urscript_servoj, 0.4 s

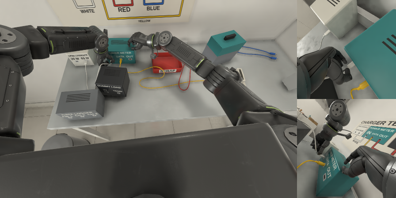R joints 54 21 -59 66 109 -29 -60, 645 21 112, 30 53 -79, 38 69 61, 0, tips 12 32 101, 13 53 105, 6 37 62, -8 34 56, -18 33 50. L joints 92 22 -123 67 92 -61 134, 616 153 33, 9 -48 -87, -12 -87 47, 7, tips 12 -25 90, 15 -53 92, 5 -36 62, -8 -34 54, -18 -34 48. Torso joints 729. Base. Head -7 64. Camera 108 -7 558, 43 -5 -90, -12 -99 0
servoj([0.9471, 0.3682, -1.0263, 1.1596, 1.9090, -0.5062, -1.0407]) # right
rq_move(255) # right
set_thumb([0.012, 0.032, 0.101]) # right
set_index([0.013, 0.053, 0.105]) # right
set_middle([0.006, 0.037, 0.062]) # right
set_ring([-0.008, 0.034, 0.056]) # right
set_little([-0.018, 0.033, 0.050]) # right
servoj([1.6033, 0.3827, -2.1436, 1.1726, 1.6140, -1.0697, 2.3361]) # left
rq_move(234) # left
set_thumb([0.012, -0.025, 0.090]) # left
set_index([0.015, -0.053, 0.092]) # left
set_middle([0.005, -0.036, 0.062]) # left
set_ring([-0.008, -0.034, 0.054]) # left
set_little([-0.018, -0.034, 0.048]) # left
set_torso([0.729])
set_base([0.000, 0.000, 0.0000])
set_head([-0.1197, 1.1213])

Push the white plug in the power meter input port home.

servoj([0.9268, 0.3438, -1.0102, 1.1181, 1.9243, -0.5173, -1.0931]) # right
rq_move(134) # right
set_thumb([0.010, -0.005, 0.104]) # right
set_little([-0.018, 0.033, 0.051]) # right
servoj([1.6583, 0.4230, -2.1217, 1.2059, 1.6332, -1.1202, 2.3071]) # left
set_thumb([0.020, -0.025, 0.090]) # left
set_index([0.014, -0.053, 0.091]) # left
set_middle([0.005, -0.037, 0.062]) # left
set_ring([-0.008, -0.033, 0.055]) # left
set_little([-0.018, -0.034, 0.049]) # left
set_torso([0.728])
set_base([0.000, 0.000, -0.0006])
